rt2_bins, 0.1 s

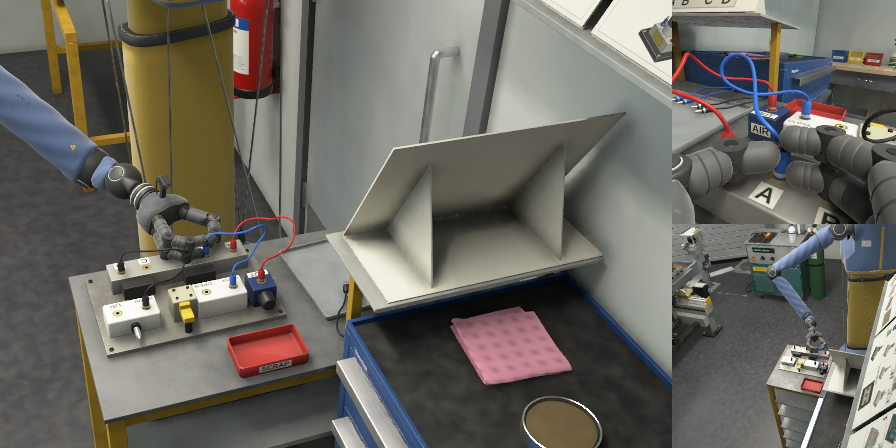R 706 -404 72, 97 19 -12, 19 -98 1, 1, tips 0 -15 158, 15 6 159, -15 12 160. Base. Camera 1937 -1088 1116, -63 52 -57, 60 80 6

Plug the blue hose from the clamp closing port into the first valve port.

0 128 128 128 128 128 128 221 128 127 128 128 130 128 128 129 128 128 128 128
